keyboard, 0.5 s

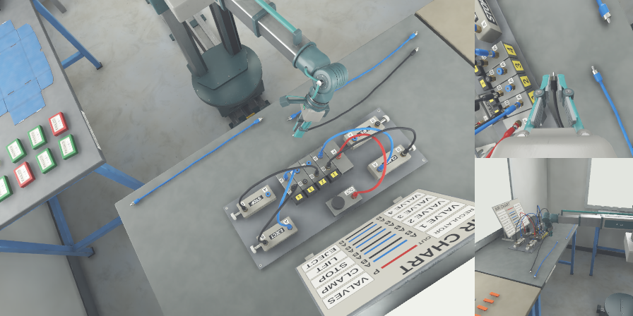R 12 1000 420, -39 88 -27, -11 25 96, 12. Base. Camera 1066, -18 93 32, 98 19 0

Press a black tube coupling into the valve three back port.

> a1 r6 s17 k4 e8 l10 x11
